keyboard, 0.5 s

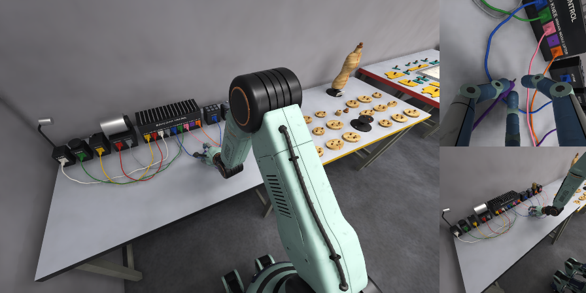R -66 649 544, -41 55 73, 62 -42 66, 17, tips 0 -14 146, 20 11 147, -11 6 146. Base. Camera 681, 0 75 67, 100 0 0

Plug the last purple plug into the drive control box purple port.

> d1 f6 x2
